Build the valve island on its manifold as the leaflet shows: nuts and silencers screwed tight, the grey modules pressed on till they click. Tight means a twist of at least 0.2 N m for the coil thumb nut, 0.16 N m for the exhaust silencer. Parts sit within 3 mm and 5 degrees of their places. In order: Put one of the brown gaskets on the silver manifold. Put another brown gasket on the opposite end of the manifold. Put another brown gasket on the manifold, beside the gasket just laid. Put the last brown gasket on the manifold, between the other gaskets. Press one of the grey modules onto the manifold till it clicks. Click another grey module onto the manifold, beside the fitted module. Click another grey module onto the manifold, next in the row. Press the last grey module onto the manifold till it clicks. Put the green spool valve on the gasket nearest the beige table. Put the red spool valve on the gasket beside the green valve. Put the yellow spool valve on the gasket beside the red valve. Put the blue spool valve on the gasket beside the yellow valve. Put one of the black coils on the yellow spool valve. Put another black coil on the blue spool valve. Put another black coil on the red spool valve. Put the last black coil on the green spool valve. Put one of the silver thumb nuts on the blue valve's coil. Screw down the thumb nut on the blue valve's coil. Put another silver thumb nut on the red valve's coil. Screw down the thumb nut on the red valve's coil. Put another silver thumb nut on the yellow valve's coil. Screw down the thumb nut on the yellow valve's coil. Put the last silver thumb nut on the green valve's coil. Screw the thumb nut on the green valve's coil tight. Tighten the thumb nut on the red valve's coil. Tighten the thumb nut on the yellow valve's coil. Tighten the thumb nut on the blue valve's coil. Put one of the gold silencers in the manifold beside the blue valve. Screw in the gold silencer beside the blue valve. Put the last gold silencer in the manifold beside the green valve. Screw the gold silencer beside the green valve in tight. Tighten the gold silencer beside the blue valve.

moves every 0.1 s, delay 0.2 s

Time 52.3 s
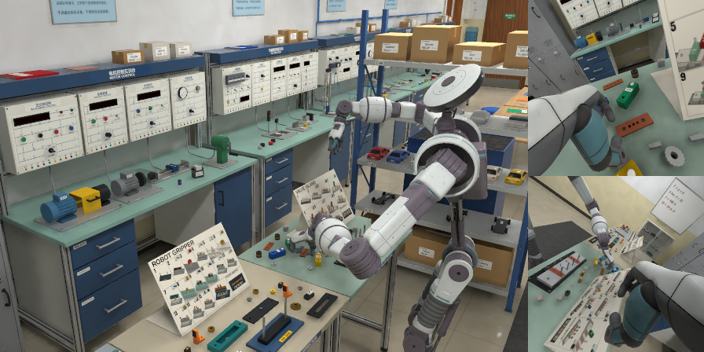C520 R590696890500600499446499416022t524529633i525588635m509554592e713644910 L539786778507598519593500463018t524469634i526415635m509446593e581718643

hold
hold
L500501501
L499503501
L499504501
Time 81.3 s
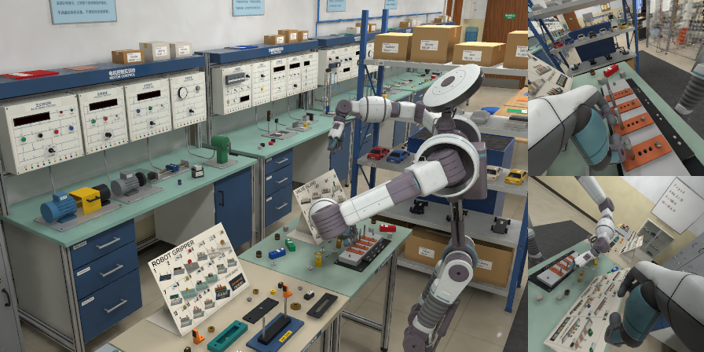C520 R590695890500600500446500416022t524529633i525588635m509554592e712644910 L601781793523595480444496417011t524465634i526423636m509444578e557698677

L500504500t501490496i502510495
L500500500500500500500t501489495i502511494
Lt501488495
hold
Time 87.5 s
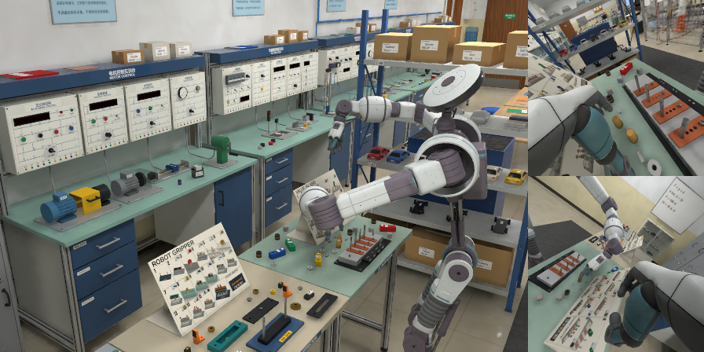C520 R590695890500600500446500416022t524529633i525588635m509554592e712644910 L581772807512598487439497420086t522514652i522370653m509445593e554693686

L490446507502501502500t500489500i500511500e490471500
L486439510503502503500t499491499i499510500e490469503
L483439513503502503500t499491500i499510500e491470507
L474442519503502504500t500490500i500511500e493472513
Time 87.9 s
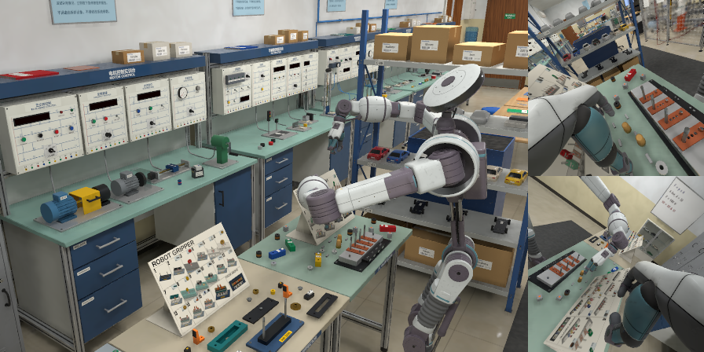C520 R590695890500600500446500416022t524529633i525588635m509554592e712644910 L578755809509599489439497421063t522500654i522387655m509445593e551684686

L466449524503502504500t500489500i500511500e494475519
L459459530504503504500t500490500i500511500e496480526
L453468533504503504500t500490500i501510500e497485531
L450475536504503505500t500491500i501505500e499488535
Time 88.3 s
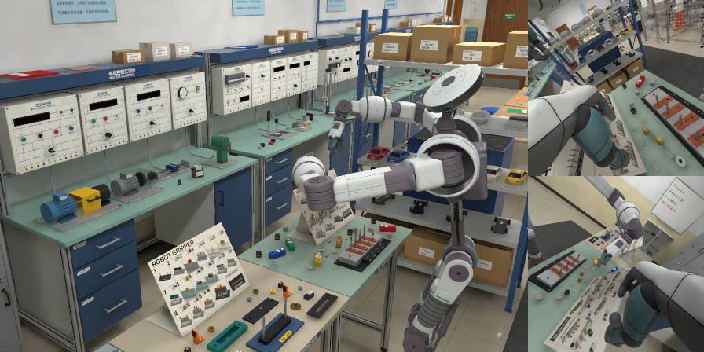C520 R590695890500600500446500416022t524529633i525588635m509554592e712644910 L568731817503600494436498423044t521488653i521401655m509445593e548672690

L448480537505503505500t500491500i500504500e501490538
L448484538505503506500t500498499i500506499m500500499e504492541
L447488537505502506500t500501500i500501500m500500501e506493543
L450506535506503506500t500499500i500501500m500500501e508501542
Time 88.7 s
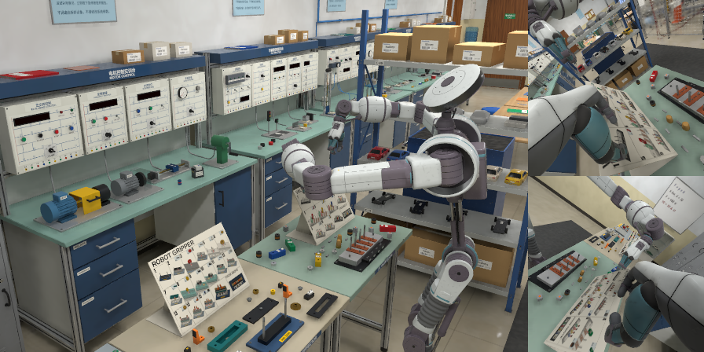C520 R590696890500600500446500416022t524529633i525588635m509554592e712644910 L547720831498600501433499426028t521476653i522409655m509445593e547667704

L455526531506503507500t500497500i500502500m500500501
L469548522505502507500t501488498i502511498m500500497
L482560512504502506500t500498500i500499500m499500500
L493568503504502505500i499496501m500500501e510534505
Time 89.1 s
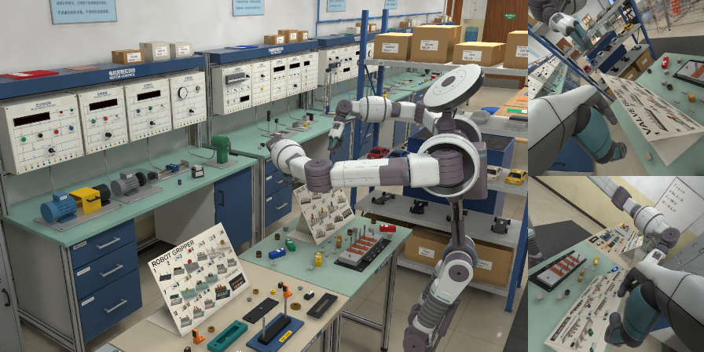C520 R590696890500600500446500416022t524529633i525588635m509554592e712644910 L525723848491599509429500429024t521474653i522413654m509446593e552671725

L499569500503501504500e509533501
L501566498503501503500e510532501
L503564498503501503500
L501554499502501503500
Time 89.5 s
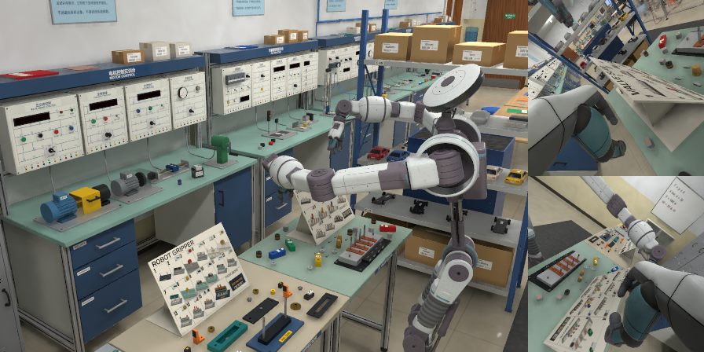C520 R590695890500600500446500416022t524529633i525588635m509554592e712644910 L522749850486598514428500431023t521472653i522412655m509446593e556684728

L501544499502501502500
L501534499
L501525499
L501512500500500501500
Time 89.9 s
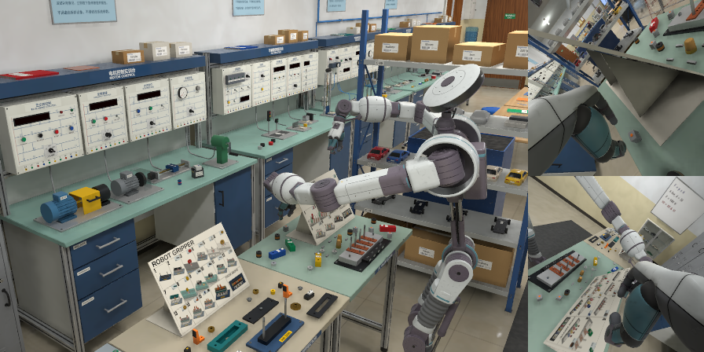C520 R590695890500600500446500416022t524529633i525588635m509554592e712644910 L522769850484597517427500432023t521472653i522412655m509446593e560693730

L500505500500500501500
hold
hold
hold
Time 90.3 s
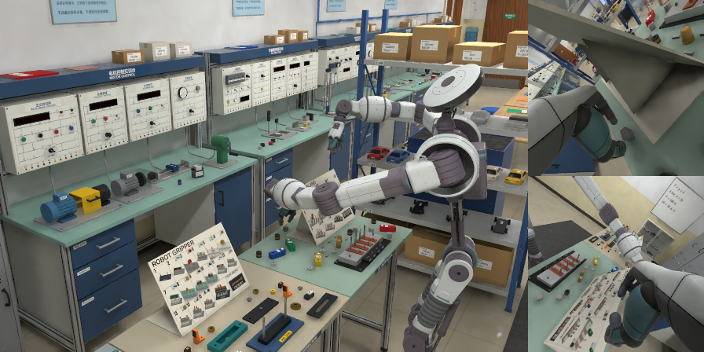C520 R590695890500600500446500416022t524529633i525588635m509554592e712644910 L522775850484597518426500432023t521472653i522412655m509446593e562697731

hold
hold
L502504501500501500500
L503509503500503500500e503500507
L503513503e504502509
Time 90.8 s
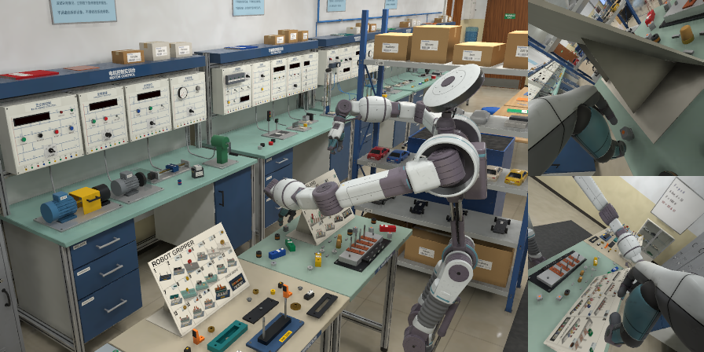C520 R590695890500600500446500416022t524529633i525588635m509554592e712644910 L522776850483597518426500432023t521472653i522412655m509446593e562697731

L501512502e505503507
L500511500
L500508500500500501500
L501506499
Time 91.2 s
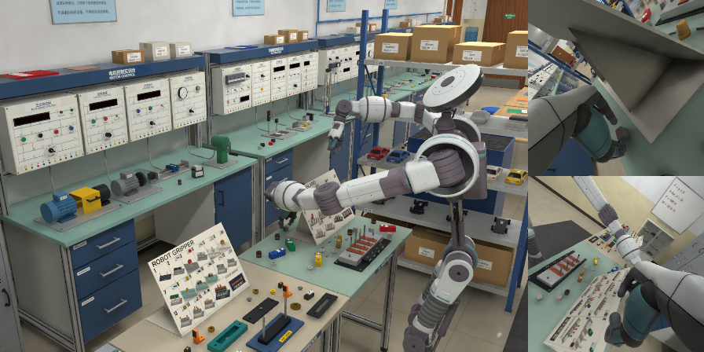C520 R590695890500600500446500416022t524529633i525588635m509554592e712644910 L523781851484597519425500434023t521472653i522412655m509446593e564698734

L501502500
hold
Lt500498500i500503500
Lt500495500i501506500
Lt500495500i501506500
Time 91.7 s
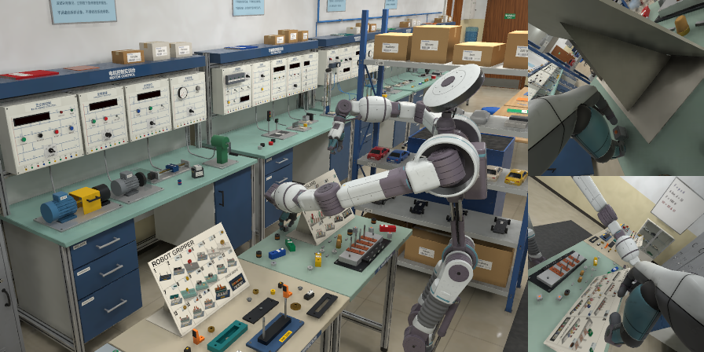C520 R590695890500600500446500416022t524529633i525588635m509554592e712644910 L523782851483597519425500434023t521472653i522412655m509446593e564699735

Lt500495500i501506500
Lt500496500i501506500
Lt500496500i501506500
Lt500496500i500506500
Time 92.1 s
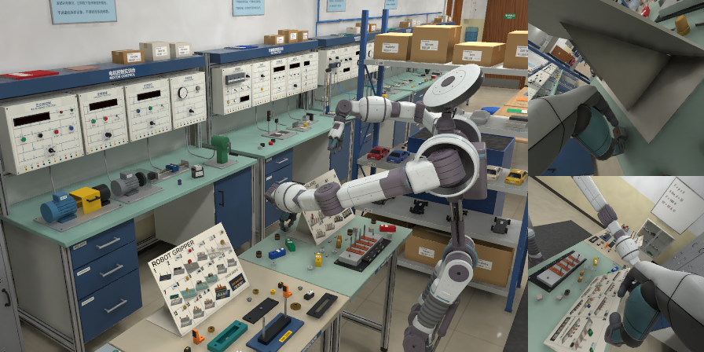C520 R590695890500600500446500416022t524529633i525588635m509554592e712644910 L523782851483597519425500434015t521467653i523418655m509446593e564699735

Lt500499500i500501500
Lt501493498i501508497m500500498
Lt501485496i502515495m500501496
Lt502479494i504521493
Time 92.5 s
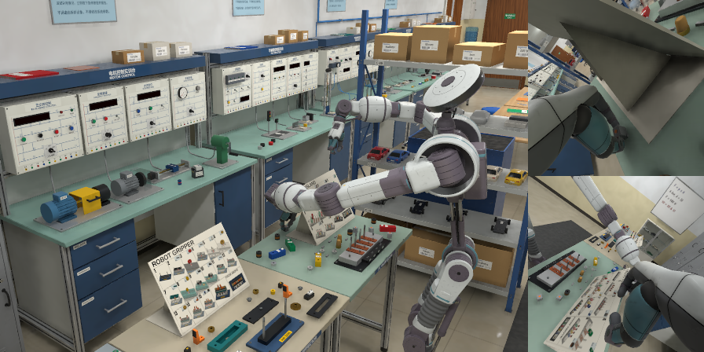C520 R590695890500600500446500416022t524529633i525588635m509554592e712644910 L523782851483597519425500434010t521465654i523423656m509446593e564699735

Lt502480494m500500496
Lt502479494i503520493m500500496
Lm500500496
Lm500500496
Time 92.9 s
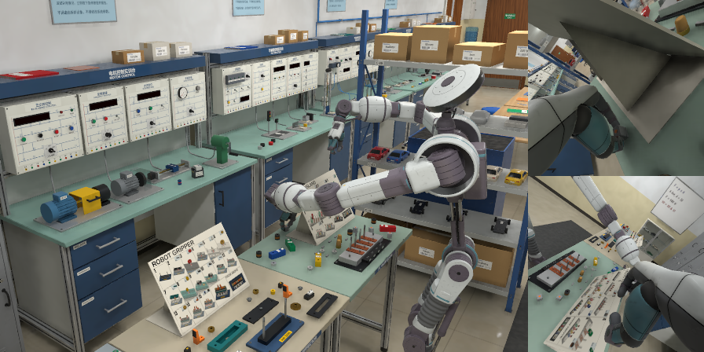C520 R590695890500600500446500416022t524529633i525588635m509554592e712644910 L523782851483597519425500434007t521463653i525425655m509446588e564699735

L500498500
L500486500t504479494m500500496
L499471500
L499454500m500500496
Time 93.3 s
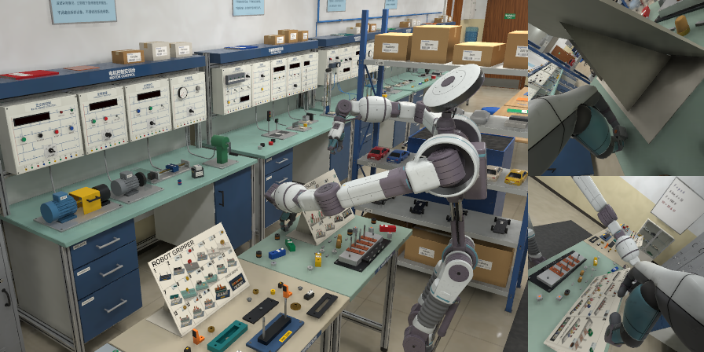C520 R590695890500600500446500416022t524529633i525588635m509554592e712644910 L523782851483597519425500434007t520463653i524425655m509446584e564699735

L500443500500499499500e483473484
L500435500m500499498e482467484
L499432501500499499500e484466486
L500431501500499499500e487466489
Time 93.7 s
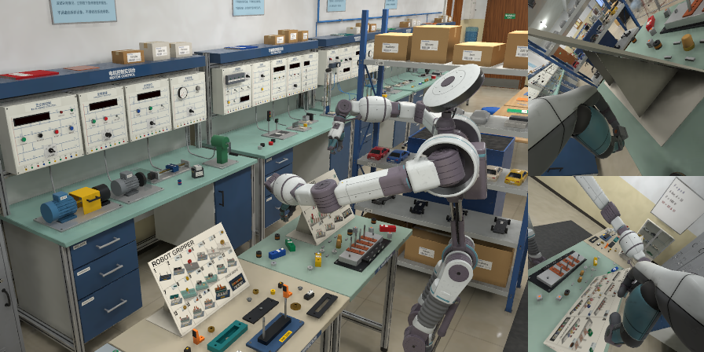C520 R590695890500600500446500416022t524529633i525588635m509554592e712644910 L523762850483597518425499433007t521463653i524425655m509446579e557688727

L500431500500498499500e488466490
L502430496500498499500e488465486
L506435489500496499500e488468478
L514444475500493499500e487473460
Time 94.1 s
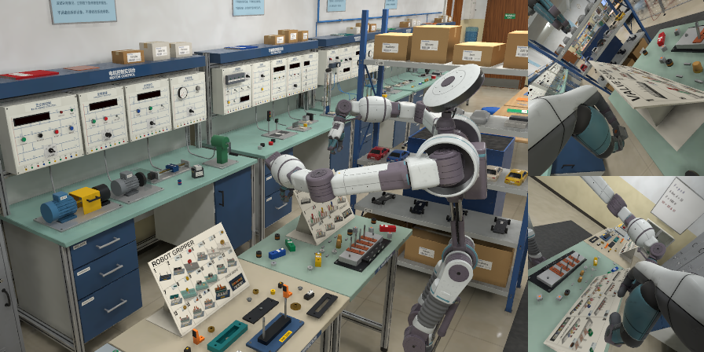C520 R590695890500600500446500416022t524529633i525588635m509554592e712644910 L523732850482597518427500432008t521463653i524425655m509445579e551673721

L521455462500490500500e488477443
L529478449500488499500e491487431
L533498442500487499500e496495426
L535511441500486499500e501499426
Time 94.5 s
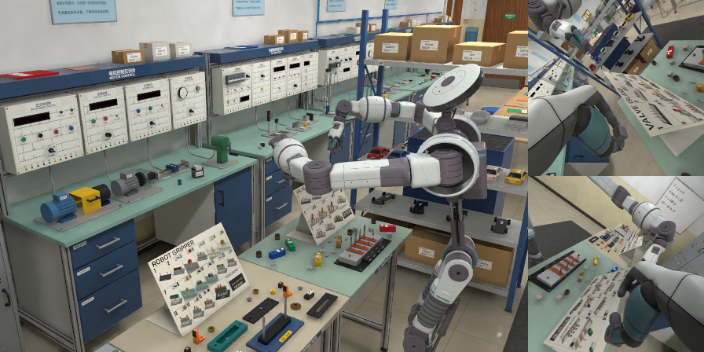C520 R590696891500600500446500416022t524529633i525588635m509554592e712644910 L528712841480597516434499425008t521463653i524425655m509445579e547665707

L536515443500487499500e505500431
L539519446500489498500e508503437
L541522449500492498500e511505444
L543524454500495499500e512507452
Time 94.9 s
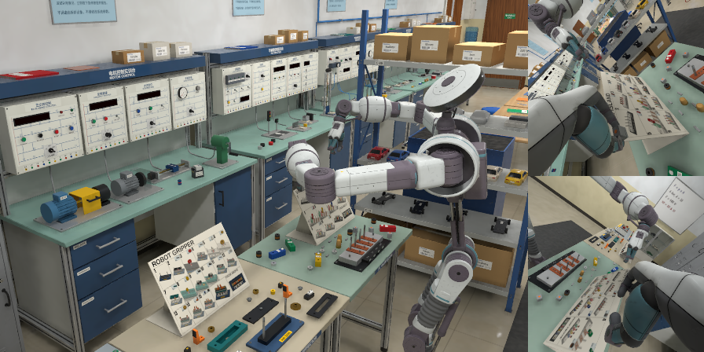C520 R590696890500600500446500416022t524529633i525588635m509554592e712644910 L544715814477597512451499413008t521463653i524425655m509445579e548663671

L542524460500498499500e513509460
L538523467e511510469
L531517474500499499500
L524514480
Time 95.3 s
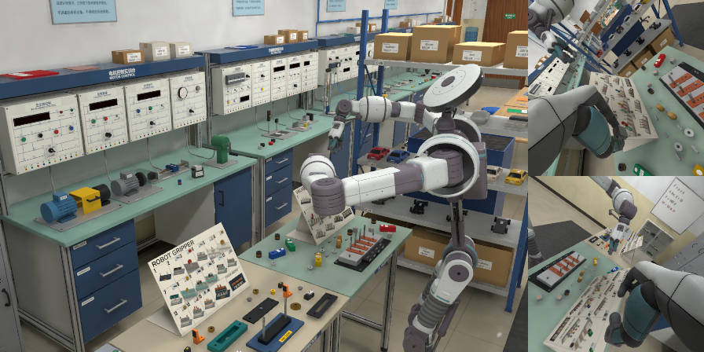C520 R590695890500600500446500416022t524529633i525588635m509554592e712644910 L559724798477597511458500409008t521463653i524425655m509445579e552665657

L516510486499500499500
L508506493
hold
hold
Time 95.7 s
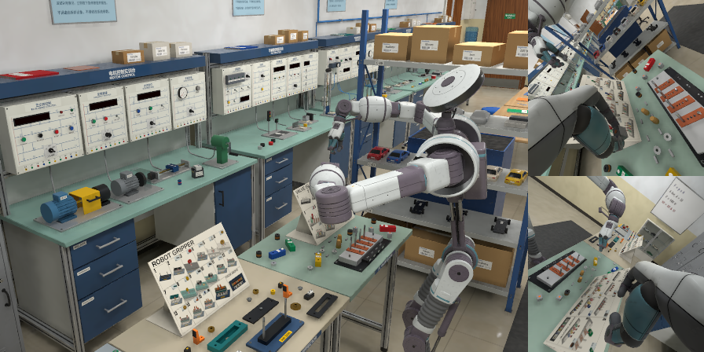C520 R590695890500600500446500416022t524529633i525588635m509554592e712644910 L570730788477597511458500409008t521463653i524425655m509445579e556669648

L500500500
B500500499
B497501493
B492504482
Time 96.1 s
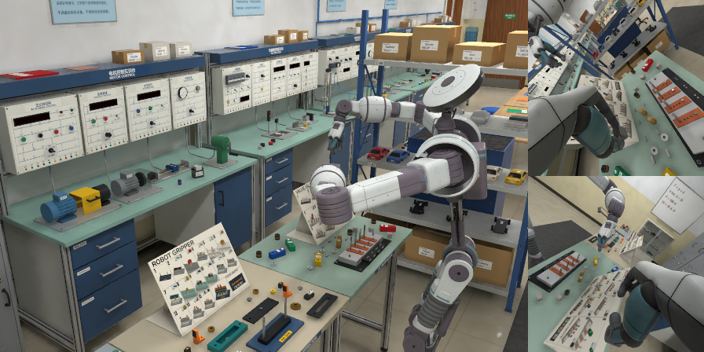C520 R590695890500600500446500416022t524529633i525588635m509554592e712644910 L570731788478597510458500409008t521463653i524425655m509445579e556669648

L501499500 B486507467
B480510454
B475513442
B471515434
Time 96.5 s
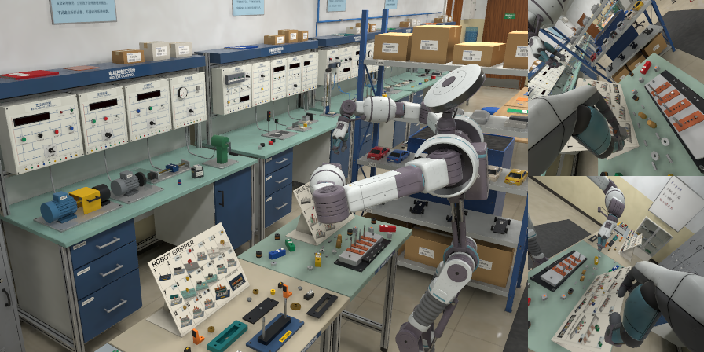C520 R598696893501600500442500419022t524529633i525588635m509554592e722644906 L574731791479597511454500411008t521463653i524425655m509445579e553669652

B469517427
B468518423
Lt505479493m500499500 B468519421
B468518422
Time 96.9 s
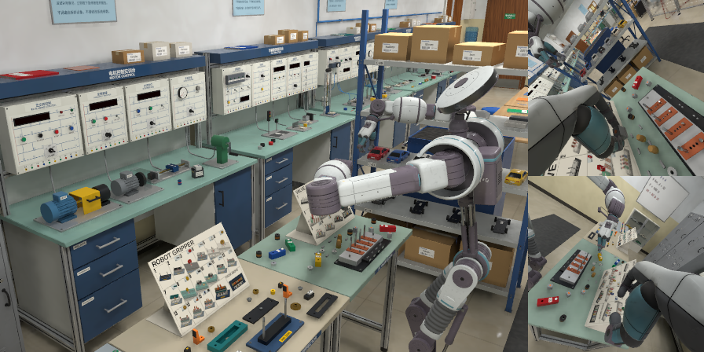C520 R637695896500600500428500431022t524529633i525588635m509554592e760644887 L594731801481597515438500421008t521463653i524425655m509445579e547669668

B469517426
B471515433
B475513441
B480511452
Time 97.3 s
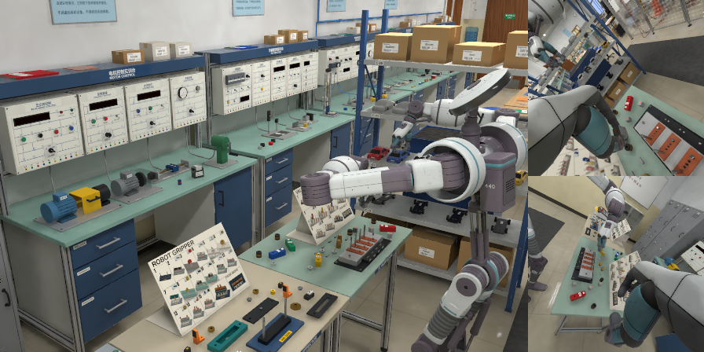C520 R682695891500600500414500449022t524529633i525588635m509554592e800644854 L619730808484597519422500437008t522463653i524425655m509444579e544669689

B485508464
B491505478
hold
hold
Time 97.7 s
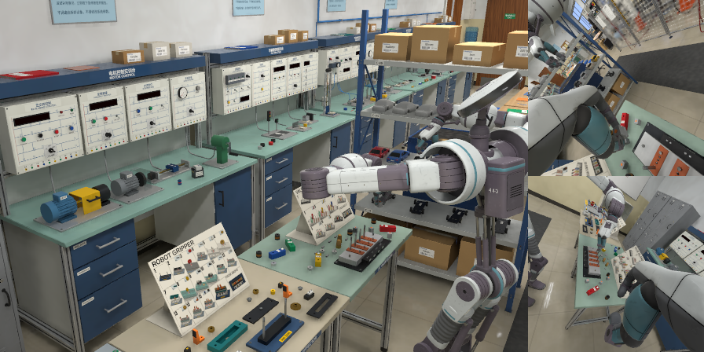C520 R712695881500600500407500462022t524529633i525588635m509554592e824644826 L637730809487597521413500450008t522463653i524425655m509444579e544669704

L499502501 B500500500
R500501501500500500500 L496508493500498500500
L493515483500496500500t502479494
L489524473500493500500
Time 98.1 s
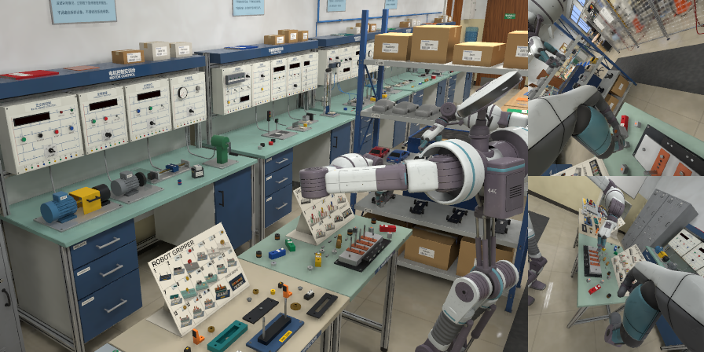C520 R713696882500600500407500463022t524529633i525588635m509554592e824644826 L637731810488597521413500450008t522463653i524425655m509444579e544669704

L485531467500491500500
L481537464500490500500
L480539461500490500500
L481540460500489500500
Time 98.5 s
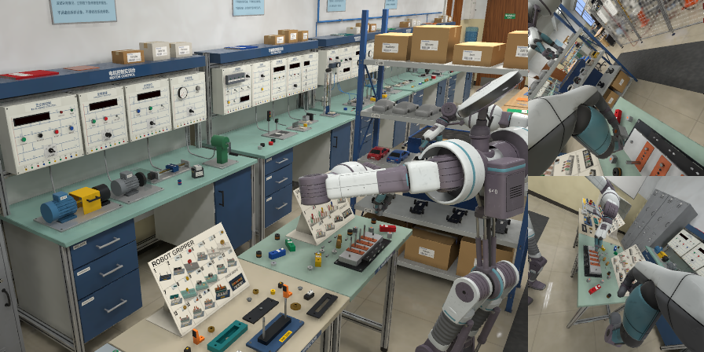C520 R714695881500600500407500463022t524529633i525588635m509554592e824644826 L633740800486597520418500443008t522463653i524425655m509444579e543673693

L482539460500489500500
L483535462500489500500e504506456
L483531465500490501500
L486526470500491501500
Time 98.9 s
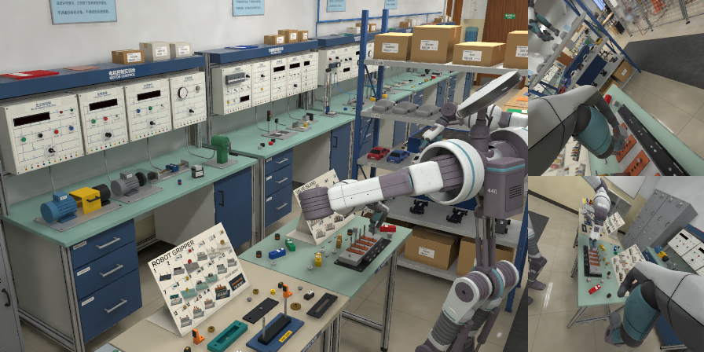C520 R713696881500600500407500463022t524529633i525588635m509554592e824644826 L625757784483597517428500431008t522463653i524425655m509444579e543679672

L488522475500491500500
L491515481500492500500
L493510486500494500500
L496505492
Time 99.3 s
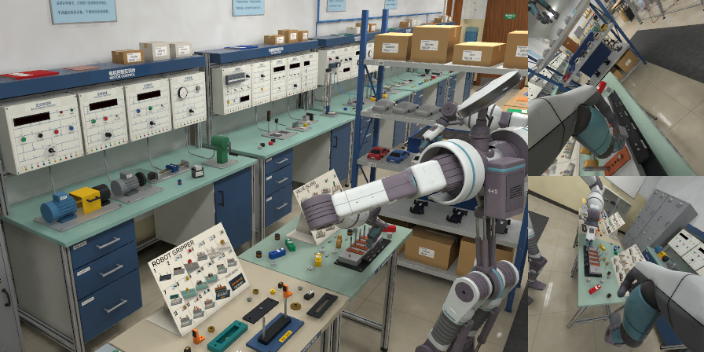C520 R713696881500600500407500463022t524529633i525588635m509554592e824644826 L618768771481597515438500421008t522463653i524425655m509444579e545680657

L498502497500499501500
hold
hold
hold
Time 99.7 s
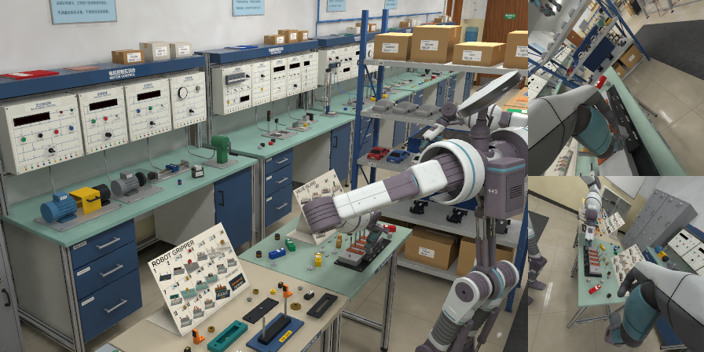C520 R713695881500600500407500463022t524529633i525588635m509554592e824644826 L616771767480597514443500418008t522463653i524425655m509444579e546680653

hold
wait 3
L499501501500499500500
L497502501501498499500
L497504500502497499500
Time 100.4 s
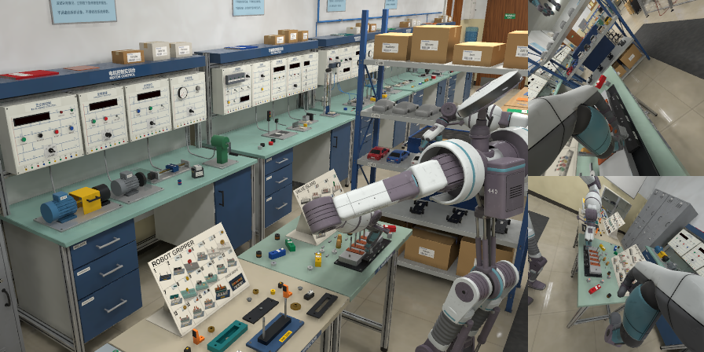C520 R713696881500600500407500463022t524529633i525588635m509554592e824644826 L616771767479597514443500418008t522463653i524425655m509444579e546681653

L498505499
L499506500
L500506501
L500506500
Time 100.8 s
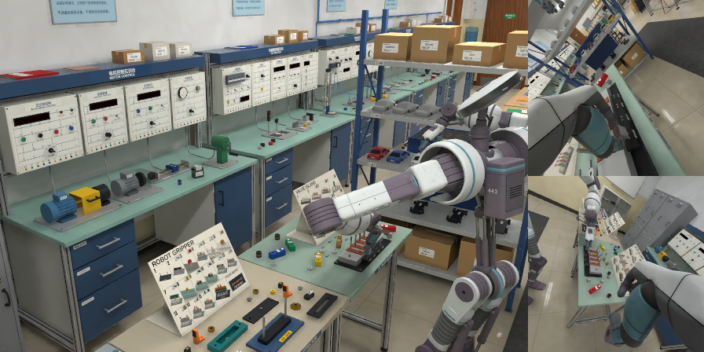C520 R713696881500600500407500463022t524529633i525588635m509554592e824644826 L615772767480597515446502416008t522463653i524425655m509444579e546681652

L500506500
L500505500
L500504500
L500503500
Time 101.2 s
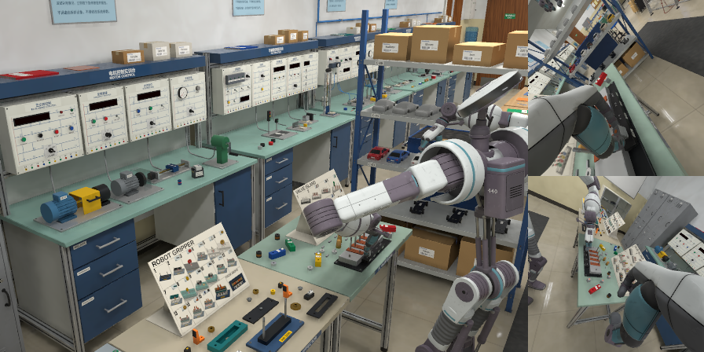C520 R713696881500600500407500463022t524529633i525588635m509554592e824644826 L615775768480597515446502416008t522463653i524425655m509444579e547683652

L500503500
L500503500
L500502500
L500502500
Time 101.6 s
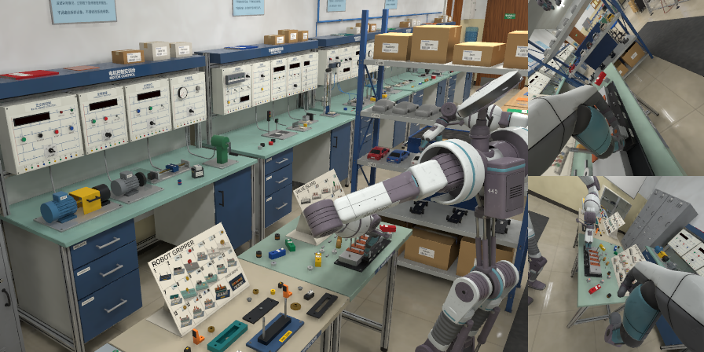C520 R713696881500600500407500463022t524529633i525588635m509554592e824644826 L615776768480597515446502416008t522463653i524425655m509444579e547684652

L500502499
L500502499
L500502500
L500502500
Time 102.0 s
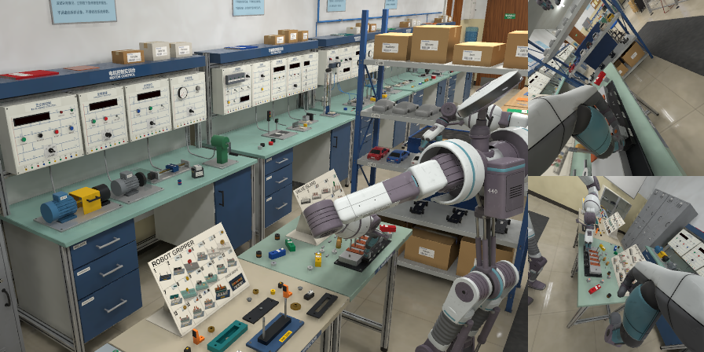C520 R713696881500600500407500463022t524529633i525588635m509554592e824644826 L615777768480597515446502416008t522463653i524425655m509444579e547684652

L500502500
hold
L501503500
hold
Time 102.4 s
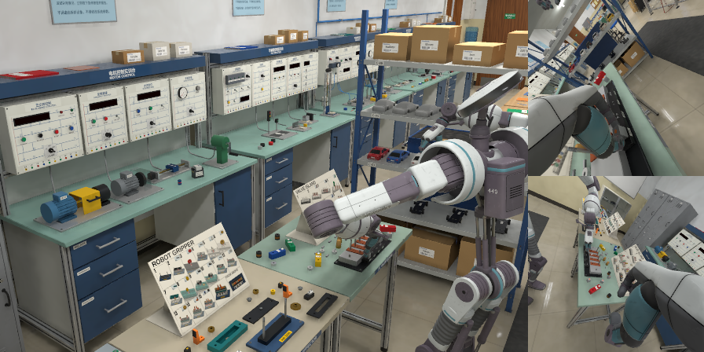C520 R713696881500600500407500463022t524529633i525588635m509554592e824644826 L615778768480597515446502416008t521463653i524425655m509444579e547684652

L500500500
hold
hold
hold
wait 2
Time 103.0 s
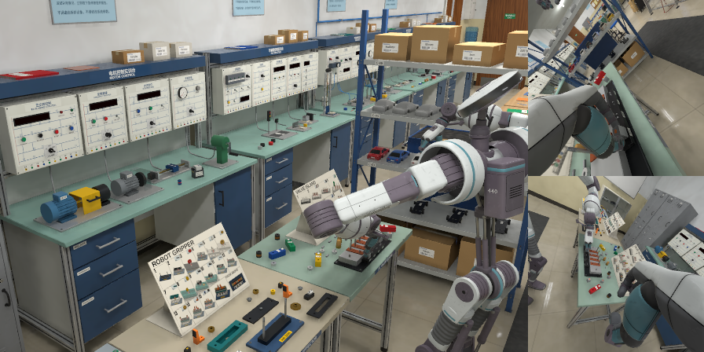C520 R713696881500600500407500463022t524529633i525588635m509554592e824644826 L615778768480597515446502416008t521463653i524425655m509444579e547684653

Lt502480494i503519494
Lt501490498i502509498
Lt500501500i500501500
Li500500499
Li499500500
Lt501500500i500499500
Lt500501500i500499500
Lt501503499i500497499
hold
Lt500502500m500500501
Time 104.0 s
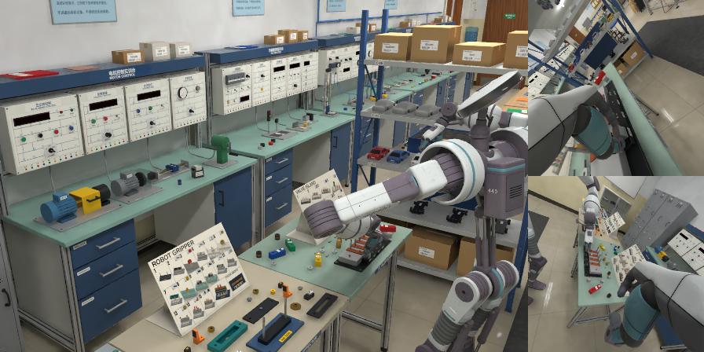C520 R713696881500600500407500463022t524529633i525588635m509554592e824644826 L615778768480597515446502416012t521466653i523422655m509444579e547684653

Lt500500501i500498501m500501506
L500498499t500499501m500500507
L500496499m500500507
L500492500m500500503
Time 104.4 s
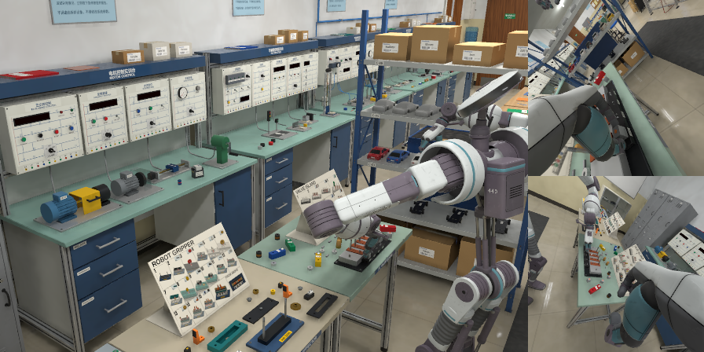C520 R713696881500600500407500463022t524529633i525588635m509554592e824644826 L615778768480597515446502416016t522468653i523418655m509445582e547684653

L500489500m500500503
L501484505500498500500m500500503
L503479513499495499500
L506472524499491498500i499499500m499500503
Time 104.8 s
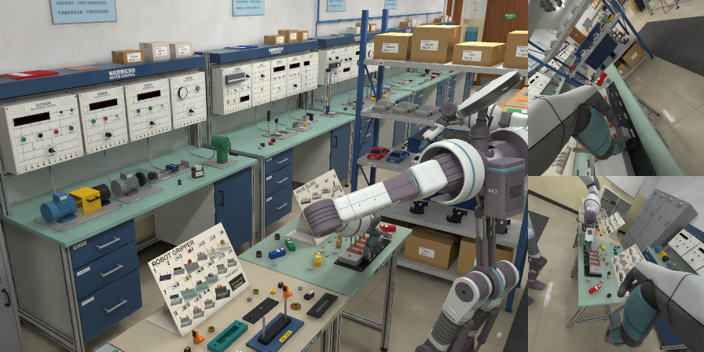C520 R713695881500600500407500463022t524529633i525588635m509554592e824644826 L615774768480597515446502416015t522467653i523418655m509445588e547683652

L508466535498488497500t499499500i499500500
L511466546498485496500t499502500i499497500m500500502
L513471555498482496500t499506500i499494499m500501502e502520562
L515482561498481496500t500506500e507525570
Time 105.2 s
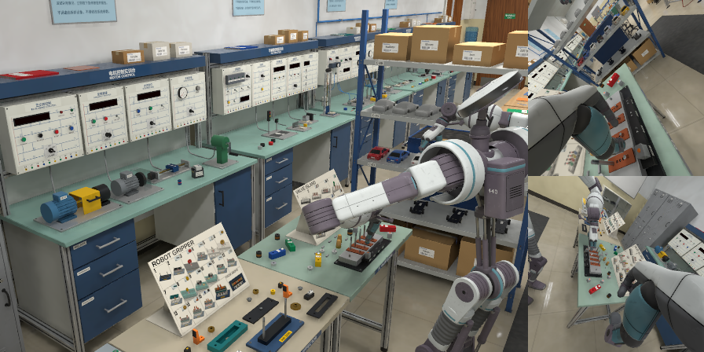C520 R713695881500600500407500463022t524529633i525588635m509554592e824644826 L618762778482598511458502409015t521466653i523418655m508445591e546685659

L516492564498481496500e513528572
L516501564499481496500e519530569
L516507563500481497500e524530565
L516510563500482497500e528529561
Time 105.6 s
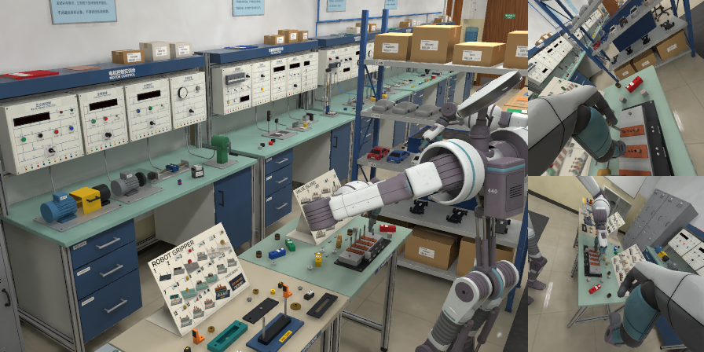C520 R713696881500600500407500463022t524529633i525588635m509554592e824644826 L624755803487599503484501401023t521472653i522412654m508446593e548694686

L515511563501482496500e532526558
L514516560501482496500e533525552
L513522554502482496500e535525544
L510528541502483497500e532525532
